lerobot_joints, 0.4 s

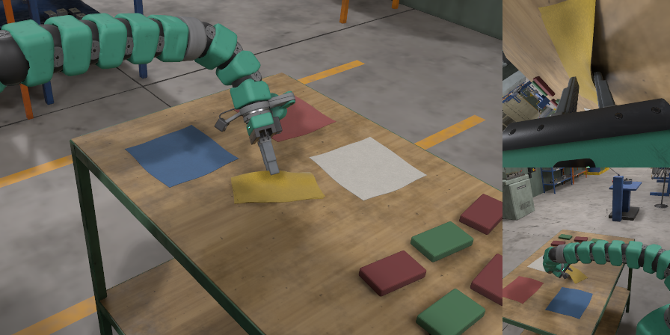R joints -9 30 -19 3 -41 29 35, 727 259 880, 37 -56 -74, -17 74 -65, 26. Torso joints 400. Camera 781 -841 1627, -8 83 -56, 99 12 4
{"j1.pos": -8.6, "j2.pos": 30.3, "j3.pos": -19.1, "j4.pos": 3.4, "j5.pos": -41.4, "j6.pos": 29.4, "j7.pos": 35.1, "grip.pos": 24, "t1.pos": 400.2}

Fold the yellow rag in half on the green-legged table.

{"j1.pos": -7.2, "j2.pos": 29.2, "j3.pos": -20.5, "j4.pos": 2.8, "j5.pos": -34.7, "j6.pos": 29.9, "j7.pos": 33.8, "grip.pos": 64, "t1.pos": 400.2}
